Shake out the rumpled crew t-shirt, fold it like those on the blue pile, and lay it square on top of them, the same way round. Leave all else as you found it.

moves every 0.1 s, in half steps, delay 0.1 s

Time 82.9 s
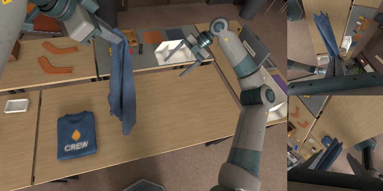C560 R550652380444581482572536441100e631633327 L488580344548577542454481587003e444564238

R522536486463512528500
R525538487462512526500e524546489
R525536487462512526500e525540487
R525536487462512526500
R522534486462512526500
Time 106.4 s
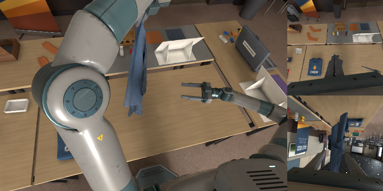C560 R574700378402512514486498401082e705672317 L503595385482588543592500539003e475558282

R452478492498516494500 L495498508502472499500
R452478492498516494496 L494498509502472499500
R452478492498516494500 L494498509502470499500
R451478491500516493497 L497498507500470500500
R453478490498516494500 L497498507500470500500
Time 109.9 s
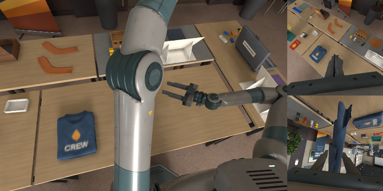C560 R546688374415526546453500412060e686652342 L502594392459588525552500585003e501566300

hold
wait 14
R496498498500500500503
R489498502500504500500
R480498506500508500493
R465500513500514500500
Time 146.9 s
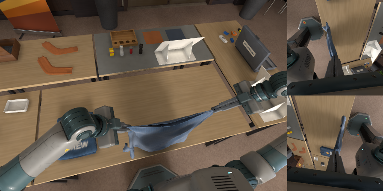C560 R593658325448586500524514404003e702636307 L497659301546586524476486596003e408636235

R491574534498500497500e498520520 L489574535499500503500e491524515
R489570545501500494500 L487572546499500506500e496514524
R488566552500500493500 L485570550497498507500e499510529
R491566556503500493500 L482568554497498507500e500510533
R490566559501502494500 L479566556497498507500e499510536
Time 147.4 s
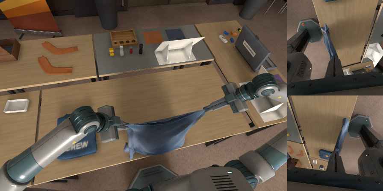C560 R591673333451587498525512404003e702641311 L495674309544587523476487596003e406641238

R489566557501502494500 L480564558e503508538
R488566555500502493500 L483564558499498506500
R486566556502502492500 L486564559500498507500
R486566556 L487562558498498508500
R486564556503502493500 L487560558
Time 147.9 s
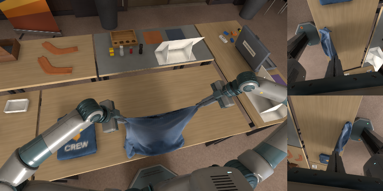C560 R589687345455590499525511404003e698643318 L491687321540589522476487596003e406643245

R488562555501500494500 L486560556499500506500
R489564557501500494500e470508538 L483562556499500506500
R487564558501500494500e467506538 L481564555497498507500
R487564561503502493500 L482564557497498507500
R487566561503502493500 L484564557497498507500e513504551
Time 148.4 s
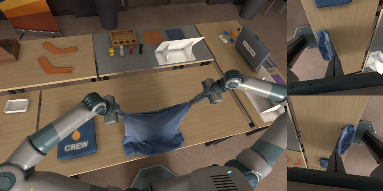C560 R586700356459591499525510404003e693645325 L488699333536591520476489596003e407644254

R487566561501502494500 L483564558499498506500
R487566558500502493500 L484564557499498506500
R487564558500500493500 L483564558500500507500
R486562556502500492500 L483564558498500508500
R486562556502500492500 L483564558498500508500
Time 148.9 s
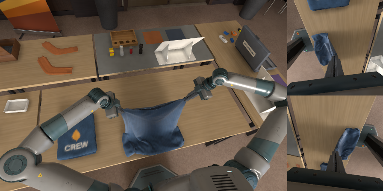C560 R583713369464593500525509404003e686647333 L484713345532593518476489597003e409646264

R486562556e455514541 L483564558497498507500
R487564558500502493500 L483564558497498507500
R488564560500502493500 L483562558497498507500e524516560
R488564560502502492500 L483562558497500507500e527516561
R487564561502500492500 L483560558497500507500
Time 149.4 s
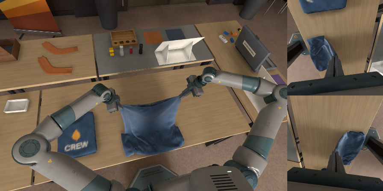C560 R580726381469595500525508403003e678650341 L481726357528595516476491597003e413650276

R488564560502500492500 L484564557498500508500
R488564560502500492500 L484562557498498508500
R490562559 L484564557498498508500
R490562559501502494500 L484562557497498507500
R490564559500502493500 L484562557497500507500
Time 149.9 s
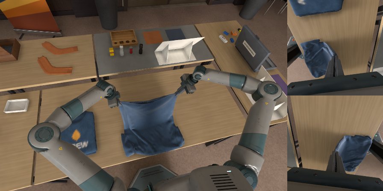C560 R577739393474596500525507403003e668655349 L478739369523596514476492597003e418654287

R488564560502502492500 L484562557497500507500
R487564561502500492500e433534536 L484564557498500508500
R487564561502500492500 L484564557498498508500e543534560
R488564560502500492500 L484562557498498508500
R488562560502502492500 L481562560497498507500
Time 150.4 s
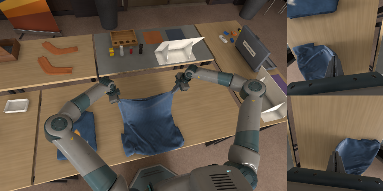C560 R575752406479598500525505403003e657662355 L474752381519598511476494597003e425661298

R490560559502500492500 L479562561497500507500
R491560556 L480562558497500507500
R491550549501500494500 L485554550
R491540539501502494500 L489542538499498506500
R496524524 L495524522
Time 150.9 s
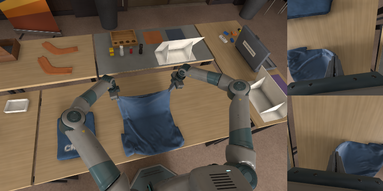C560 R573764417483599500525504403003e645671360 L471764393515599508476495597003e434669309

L498510508502500503500
hold
hold
L502498499500500500500
hold
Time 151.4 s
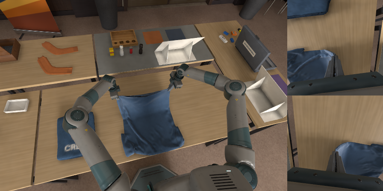C560 R572766420485599501524504403003e641673361 L470766395513599509476494597003e436672311

hold
L501498497
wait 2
R499498498
hold
R499498498
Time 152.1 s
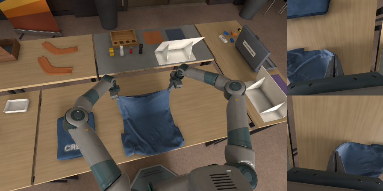C560 R572767420485599501524504403003e641673362 L470766395513599509476495597003e436672311

hold
hold
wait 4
R503498493 L501498494 B502500500
R504498491 L502498489 B504500500
R505498485 L505498485 B506500500
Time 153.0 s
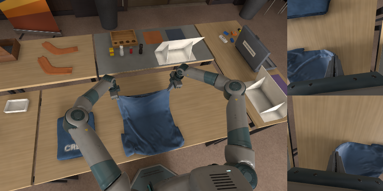C560 R572766420485599501524504403003e641673362 L470766395513599509476494597003e436672312

R505498482 L504498481 B507500500
R505498475 L507498477 B509500500
R508498471 L508496471 B510500501
R509498466 L510496467 B512500501
R510498463 L510496463 B513500500
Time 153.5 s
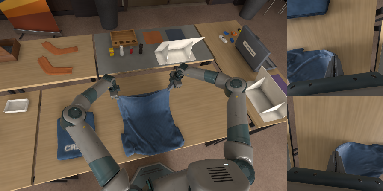C560 R572767421485599501524504403003e643672365 L470766396513599509476494597003e433671314

R510498460e516486495 L510498460 B514500500
R512498459e521484492 L512500459 B515500500
R514496455e522490493 L511498457 B516500500
R513498454e523492492 L511498455 B516501501
R513498454 L511498455 B516501501
